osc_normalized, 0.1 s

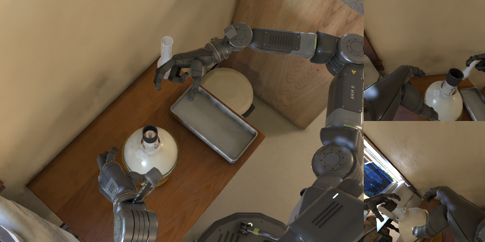R 493 -279 997, -5 96 -29, 100 5 0, 74, tips 15 2 124, 24 91 126, 7 92 125, -10 40 67, -22 39 60. L 510 -54 1003, -8 -60 -80, -99 14 0, 96, tips 15 8 124, 23 -102 125, 6 -102 125, -10 -40 66, -21 -39 60. Camera 351 158 1933, 9 -36 -93, -92 -39 6

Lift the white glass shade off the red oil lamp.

[0.010, 0.007, -0.003, 0.008, -0.004, 0.003, -0.56, 0.000, 0.000, 0.000, 0.000, 0.000, 0.000, 0.000, 0.000, 0.000, 0.000, 0.000, 0.000, 0.000, 0.000, 0.000, 0.000, 0.000, 0.000, 0.000, 0.000, 0.000, -0.99, 0.000, 0.000, 0.000, 0.000, 0.000, 0.000, 0.000, 0.000, 0.000, 0.000, 0.000, 0.000, 0.000, 0.000, 0.000]
